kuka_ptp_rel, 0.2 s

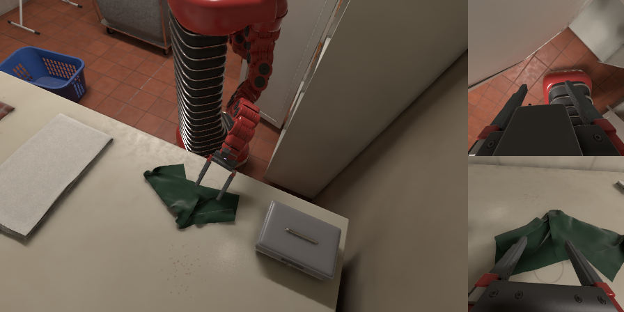R joints 101 16 23 23 13 -32 -153, -310 -708 950, -65 -47 -60, -59 81 0, 80. L joints -6 5 -33 36 -88 -39 -50, 407 169 697, 0 0 -100, 0 -100 0, 80. Torso joints 564. Camera -451 -1032 1750, 29 45 -84, 92 -38 12

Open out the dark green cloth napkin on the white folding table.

R: PTP_REL {A1 0.99, A2 0.53, A3 0.49, A4 -0.82, A5 1.18, A6 -0.30, A7 -0.99}
R: GRIP(42.0)
